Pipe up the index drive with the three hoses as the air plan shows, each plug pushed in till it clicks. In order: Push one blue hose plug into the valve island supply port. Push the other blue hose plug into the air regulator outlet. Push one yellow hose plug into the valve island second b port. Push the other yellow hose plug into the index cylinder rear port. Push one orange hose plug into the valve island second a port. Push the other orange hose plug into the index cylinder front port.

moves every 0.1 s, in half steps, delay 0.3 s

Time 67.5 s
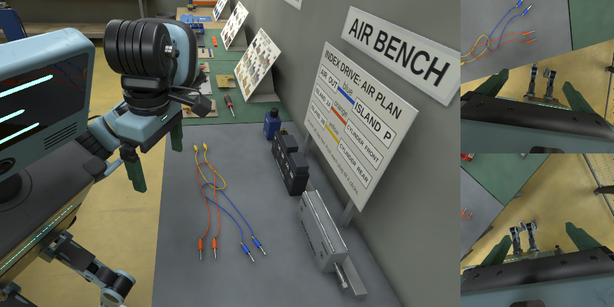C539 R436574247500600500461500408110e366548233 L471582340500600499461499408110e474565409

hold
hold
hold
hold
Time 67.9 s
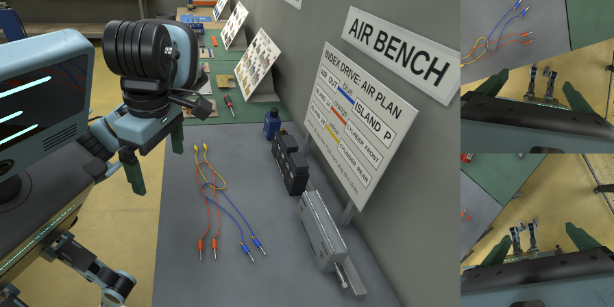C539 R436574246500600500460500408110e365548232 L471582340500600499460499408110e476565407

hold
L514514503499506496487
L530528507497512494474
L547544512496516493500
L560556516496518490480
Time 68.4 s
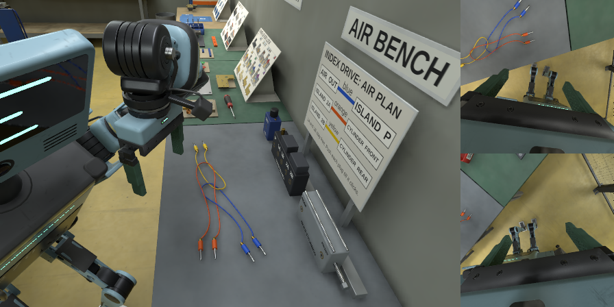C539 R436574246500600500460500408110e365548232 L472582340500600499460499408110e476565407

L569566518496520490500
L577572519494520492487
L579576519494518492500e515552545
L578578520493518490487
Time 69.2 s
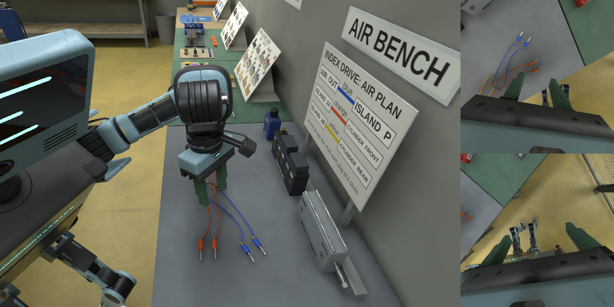C539 R436574246500600500460500408110e365548232 L498607346511599490438499422044e483584421

L574578519491518492500
L567580518491520492500e496542530
L550582512491520492500e496536524
L530578504493518493500
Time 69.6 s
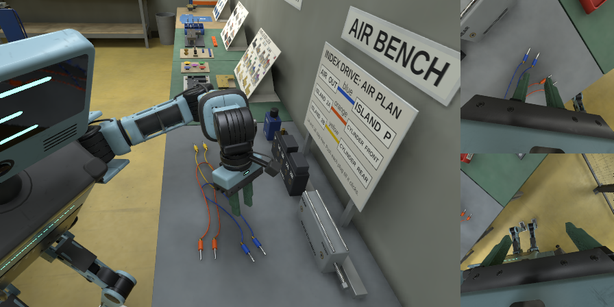C539 R436574246500600500460500408110e365548232 L515624350515597483427499432031e485596428

L511562500491516494500
L504544499493512496500
L500522500496508496500
L499508499
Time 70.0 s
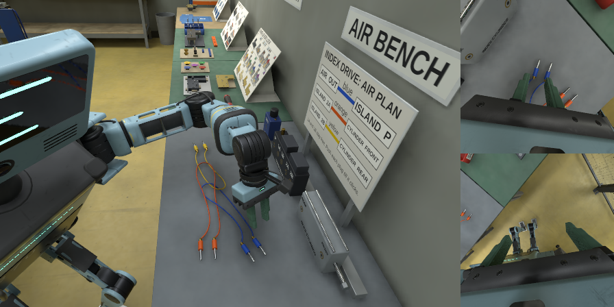C539 R436574246500600500460500408110e365548232 L527642353517595475418500443031e484605434

hold
hold
L499528499
L497556497500498503500
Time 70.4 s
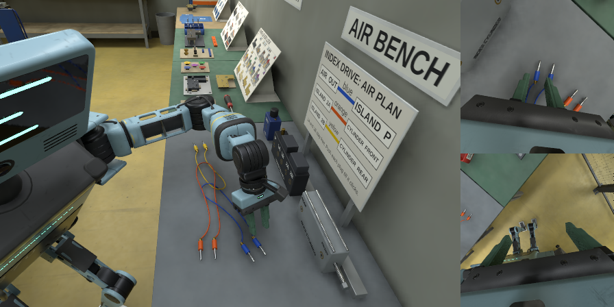C539 R436574246500600500460500408110e365548232 L527648353518594471414501449031e483609436

L499560499
L499546499
L499538499
L497532500e500504500
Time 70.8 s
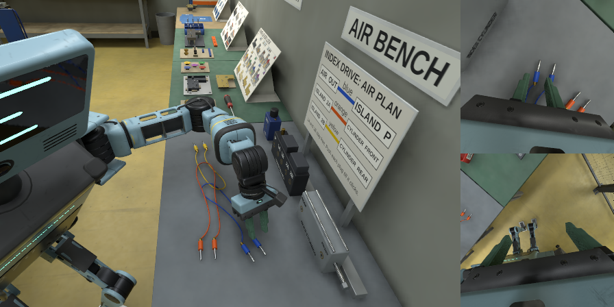C539 R436574246500600500460500408110e365548232 L527654352518594471415500448031e483611436

L500522500
L500512500
L500508500
hold
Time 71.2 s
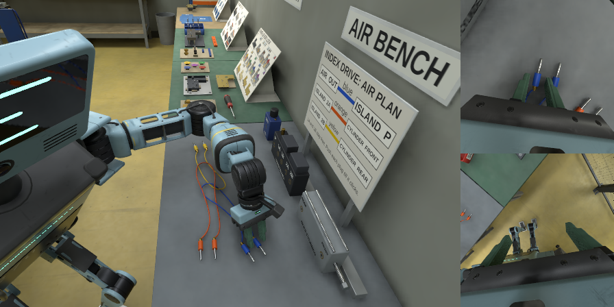C539 R436574246500600500460500408110e365548232 L527663352517594471415499448031e483614437

hold
L500506500
L500504500501500501469
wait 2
L497504497500500500500
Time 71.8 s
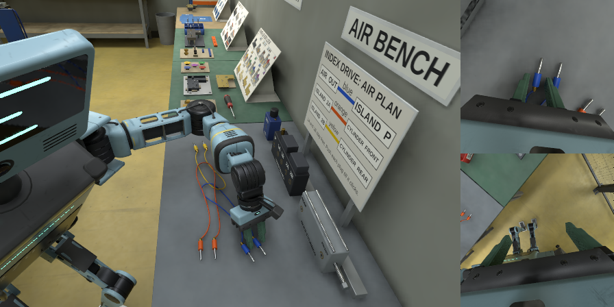C539 R436574246500600500460500408110e365548232 L527663352518594471415500448031e483614437

L499500499500498500500
L500484500500494500500
L501462501500490500500
L501438507500484500500
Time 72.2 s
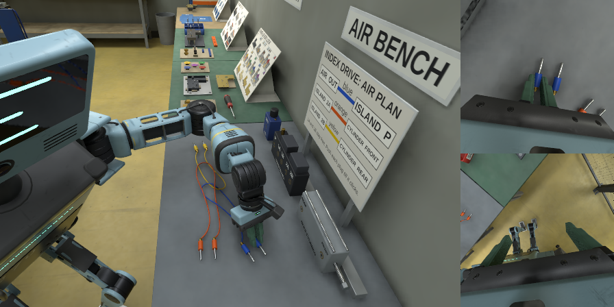C539 R436574246500600500460500408110e365548232 L527663352517594471415500447012e483614437

L502428521500480500500
L502440552500474500500
L501464582500470500500
L499486598500470500500e455496565
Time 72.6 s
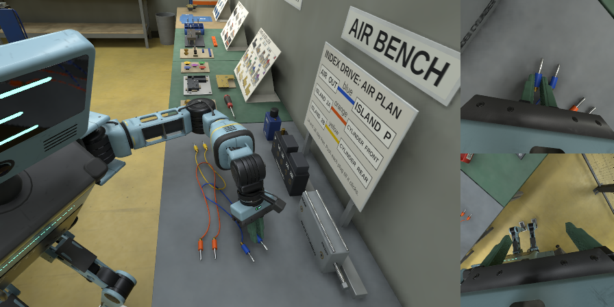C539 R436574246500600500460500408110e365548232 L527656353519594472419499441012e483612437

L498496602500470500500e451498564
L498500602501468501500
L500500600501468501500
L498500602500470500500
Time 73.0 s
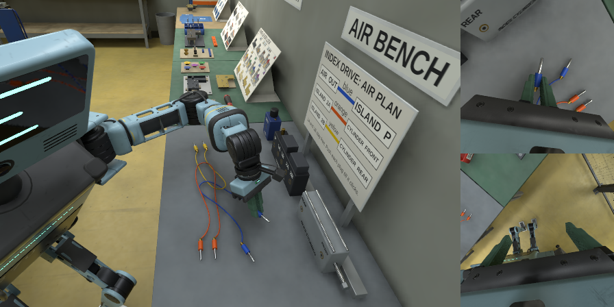C539 R436574246500600500460500408110e365548232 L527647369525594477433500426012e476609447

L500500603501470499500
L498500605503470500500
L498500602501470501500
L498500602500468500500
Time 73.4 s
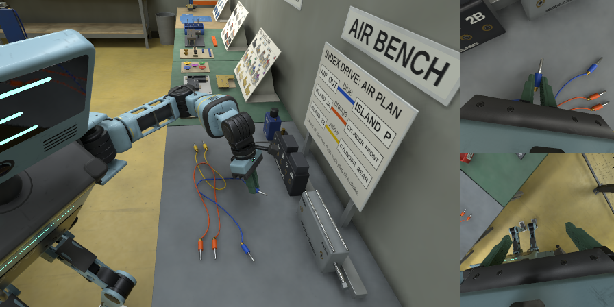C539 R436574246500600500460500408110e365548232 L526647391530594483452499412012e464611459

L498500602500468500500
L498500602500470500500
L498500602503470500500
L501504602503470500500
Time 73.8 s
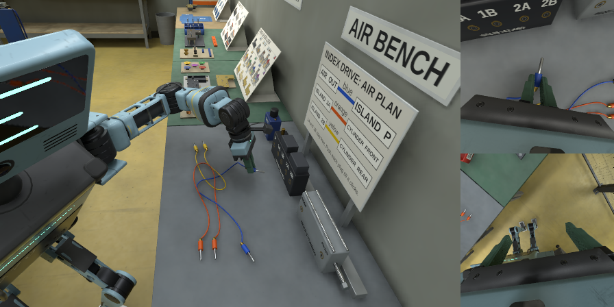C539 R436574246500600500460500408110e365548232 L526647413532594491474500403012e453613468

L509508596500470500500
L528518575500472500500
L543524548501478499500
L540524522503488500500
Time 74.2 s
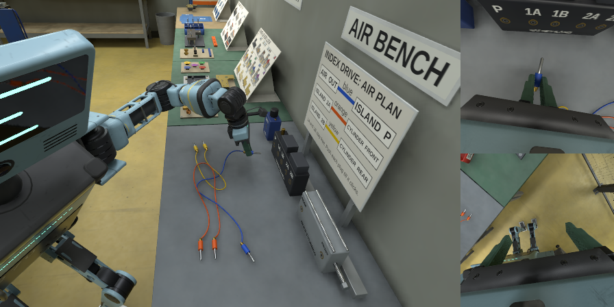C539 R436574246500600500460500408110e365548232 L525648436533594499497500400012e443615473

L528516508
L514508503
hold
hold
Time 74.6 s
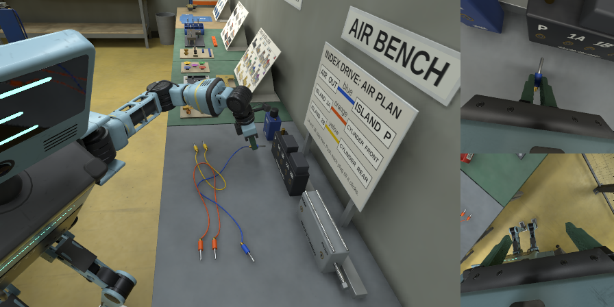C539 R436574246500600500460500408110e365548232 L532652447533594505513500401012e444614472

hold
L510500504
L517500508499500501500
L517500511
L516498513500500503500
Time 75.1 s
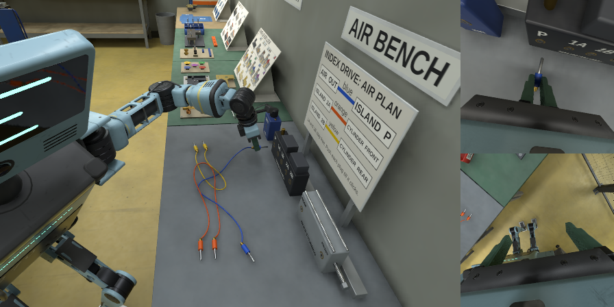C539 R436574246500600500460500408110e365548232 L534653448533594505513501401012e446614472

L516498510
L514498506
L514500503
L516500501
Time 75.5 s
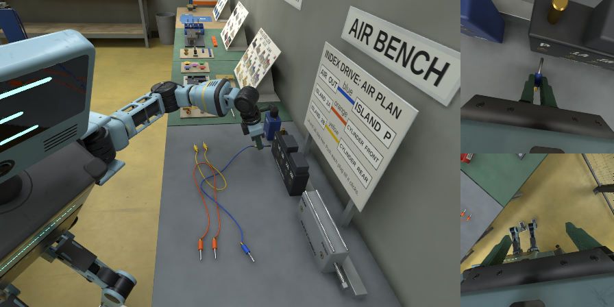C539 R436574246500600500460500408110e365548232 L538653450532595504513500401012e448614470

L516500501
L513500504
L510500501500500500500
hold
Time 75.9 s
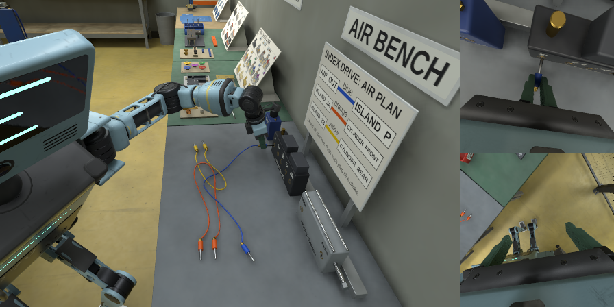C539 R436574246500600500460500408110e365548232 L541653451531595504513500401012e451614469

hold
hold
L508500500
L518500501
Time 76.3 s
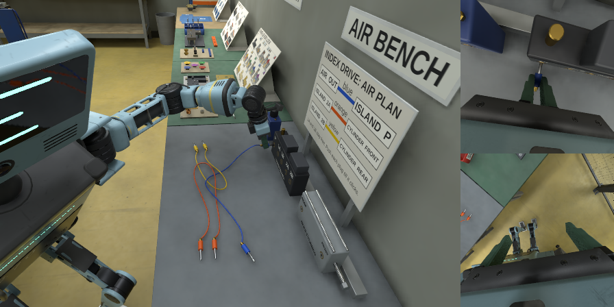C539 R436574246500600500460500408110e365548232 L543653451531595505513500401012e453614468

L525500503
L528502503
L528500503
L534500505
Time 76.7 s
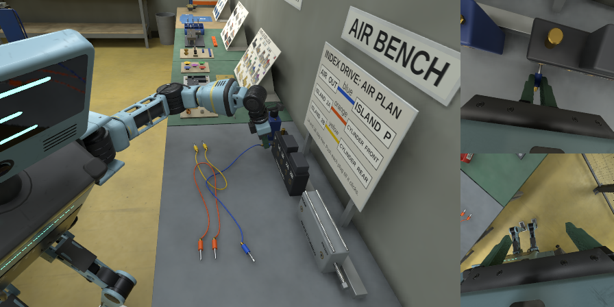C539 R436574246500600500460500408110e365548232 L544653452530595505514500401012e454614467

L537500505
L533500504
L523500503
hold
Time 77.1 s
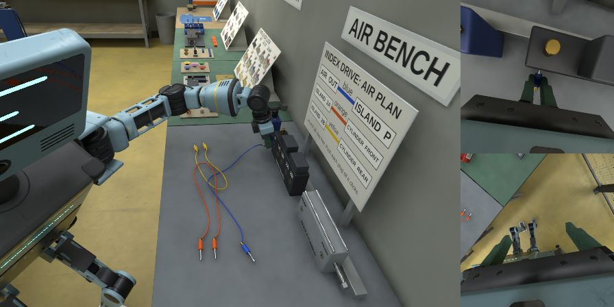C539 R435574246501600500460500408110e365548232 L546653452529596504513500401012e457614465

L516500501
L508500500
L503500500
L499500499
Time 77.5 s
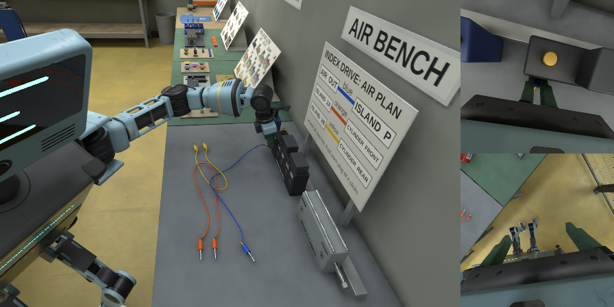C539 R435574246500600500460500408110e365548232 L548653452528596504513500401012e459614464

L499498499
hold
L499498499
hold
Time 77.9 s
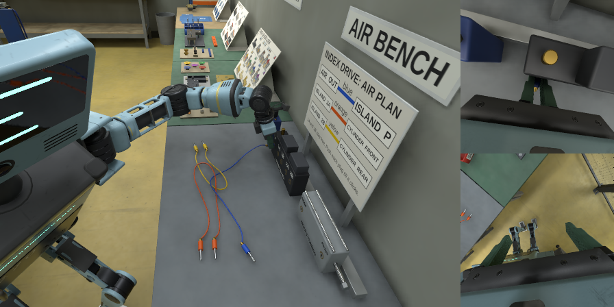C539 R436574246500600500460500408110e365548232 L548653452530595505513501401012e458614465

L497498497500500500518
hold
hold
hold
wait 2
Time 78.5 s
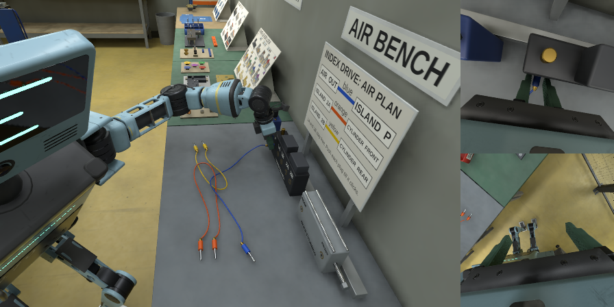C539 R436574246500600500460500408110e365548232 L548653452531595505513501401030e457614465

hold
L492482500499504499500
L482464496499508499500
L472450480500514500500
L466446461500520500500
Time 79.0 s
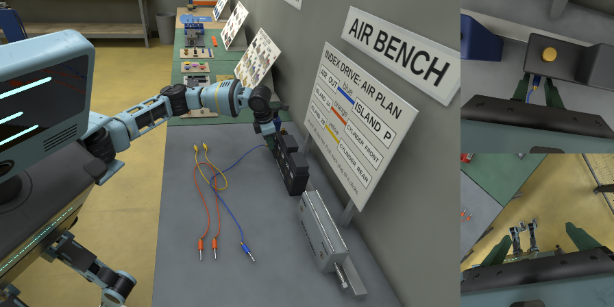C539 R436574246500600500460500408110e365548232 L548653452531595505513501401030e457614465

L468462432500522500500
L472484411500524500500
L476500398500526500500
L478504397500528500500
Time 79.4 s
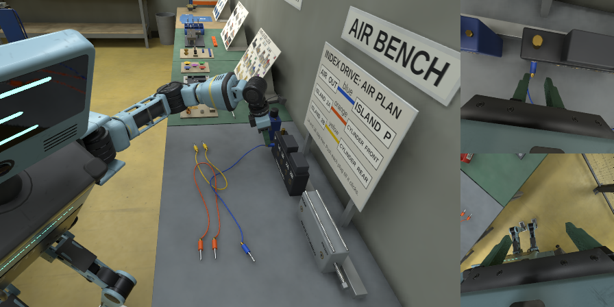C539 R436574246500600500460500408110e365548232 L542643447532595501503500400030e454613467

L478506397499528501500
L476506398497528500500
Re500500500 L478506397499528499500e525492480
L476504396499526499500
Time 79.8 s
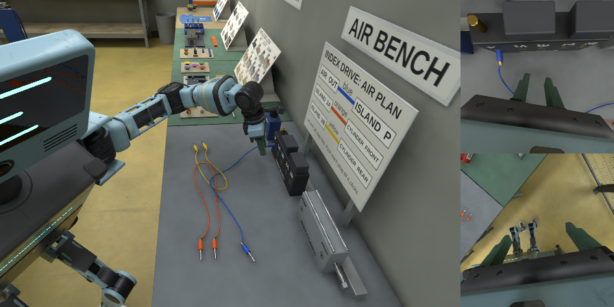C539 R436574246500600500460500408110e365548232 L537641427532595496484501401030e456613466

L476502396500526500500
L476506398499528501500
L476506398497528500500
L476506398499526499500
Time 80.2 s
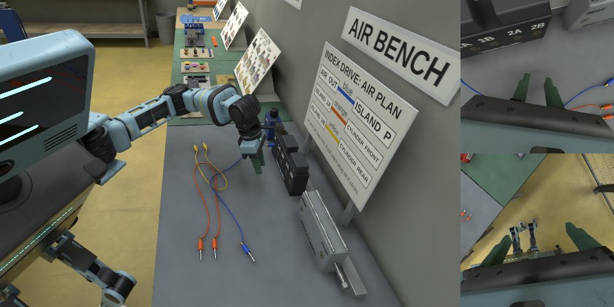C539 R436574246500600500460500408110e365548232 L532642404531594488464500407030e462612462

L478504397500526500500e543492453
L478504397500526500500e543488447
L476504398499528499500
L475508400497528500500
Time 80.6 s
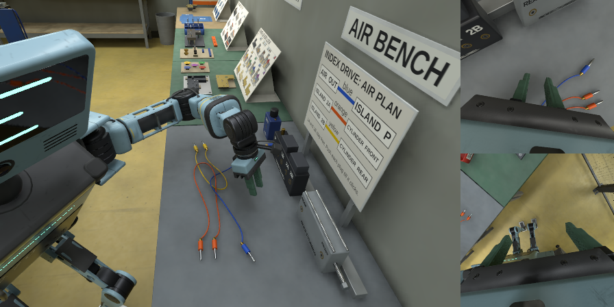C539 R436574246500600500460500408110e365548232 L527643382528594482446500416030e471612453

L478510408497526500500
L481516422500526500500
L488524449500524500500
L494528475497520500500
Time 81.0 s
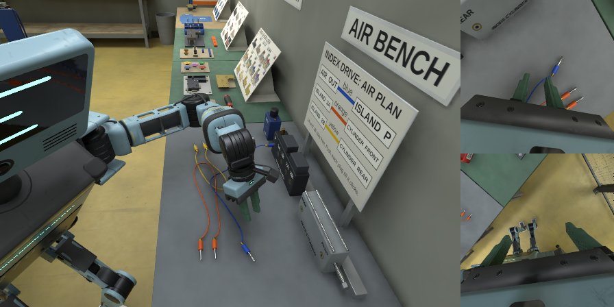C539 R436574246500600500460500408110e365548232 L522645359524594476430500429030e480611441

L499518493
L500506500500504500500
hold
hold
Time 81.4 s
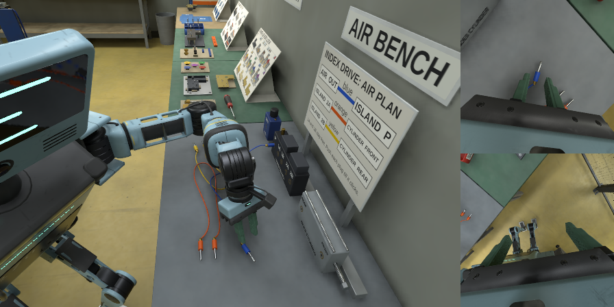C539 R436574246500600500460500408110e365548232 L519649347520594472418500442030e484613434

L496524501
L494550503500502500500e496510510
L497558503500504500500
L499550501500504500500
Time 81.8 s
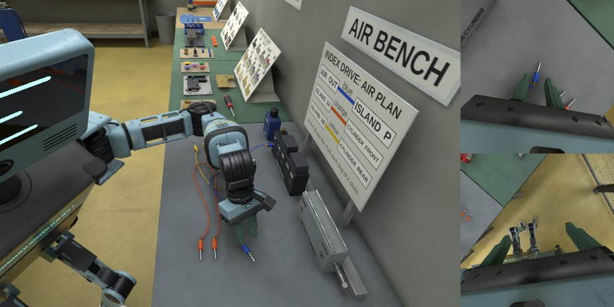C539 R436574246500600500460500408110e365548232 L519650347519594472417500444030e484614434

L499536501500504500500
L499524501
hold
L500506500
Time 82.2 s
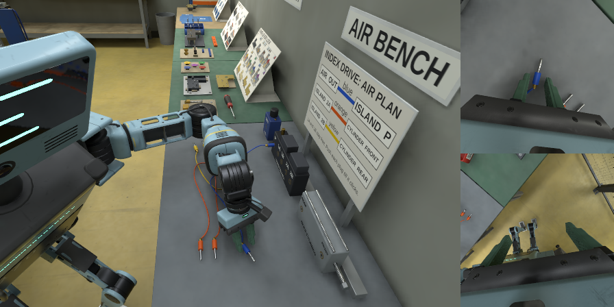C539 R436574246500600500460500408110e366548232 L518661347519594471416500446030e484617436

hold
hold
L500506500500500500470
hold
L500506500
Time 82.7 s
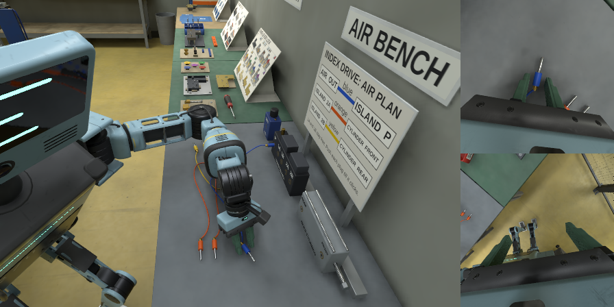C539 R436574246500600500460500408110e365548232 L518663348519594471416500446030e483618436

hold
hold
hold
L504496501503498500500
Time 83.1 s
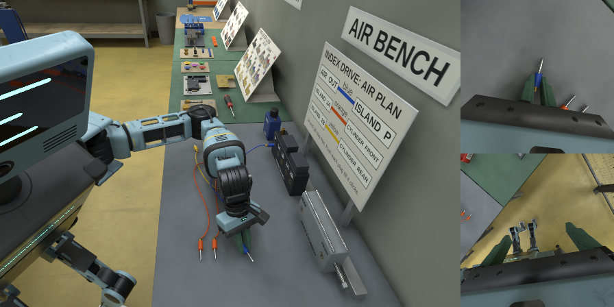C539 R436574246500600500460500408110e365548232 L518663347518594470415500447012e483618436

L504478501503494500500
L501450504500490500500
L500428511500486500500
L502430535500482500500
L505450569500478500500
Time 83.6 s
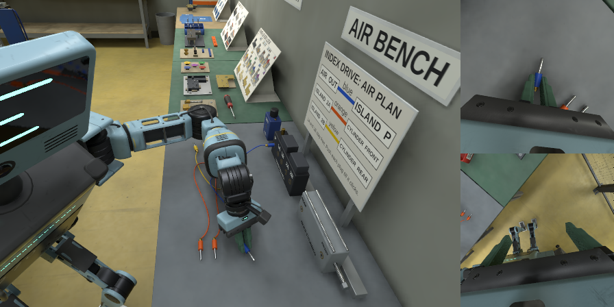C539 R436574246500600500460500408110e366548232 L519662348519594472417500445012e484617435

L505474595500476500500e457488567
L505490603500478500500e447492574
L504498605500478500500
L504500605500476500500
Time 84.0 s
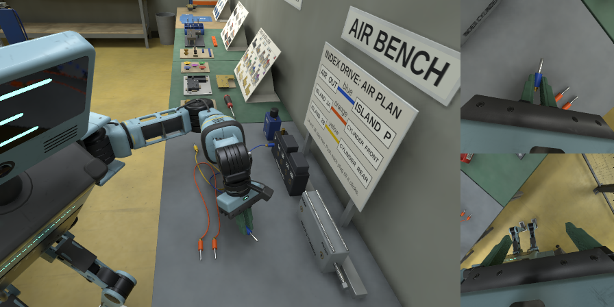C539 R436574246500600500460500408110e365548232 L519648356523594474425500434012e481613441

L504500605501476501500
L502502606501476501500
L502502606500476500500
L504500605500476500500
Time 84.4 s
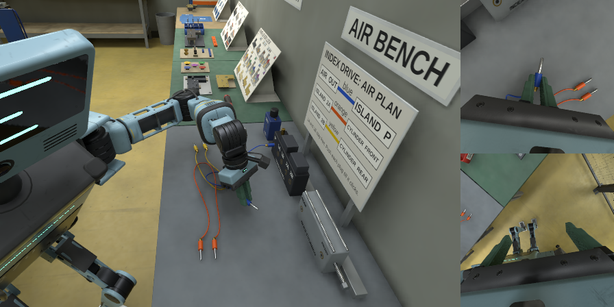C539 R436574246500600500460500408110e365548232 L519647378527594478437500422012e468613456

L505500606500478500500
L505500606501478499500
L502500606501476499500
L502500606501476501500
